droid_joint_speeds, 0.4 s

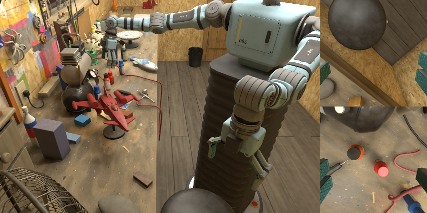R joints 38 67 31 50 -80 -36, 312 -716 152, 20 -15 -97, -29 -95 8, 120. L joints 68 0 46 0 -114 0, 552 211 215, 0 0 -100, 0 100 0, 120. Torso joints 486. Camera 976 360 687, -59 -58 -56, -70 71 1

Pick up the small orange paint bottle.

[-1.23, 0.21, 0.73, 1.09, 0.63, 0.58, 0.32, -0.01, 0.00, 0.03, 0.00, -0.02, 0.00, 0.00, 0.000]
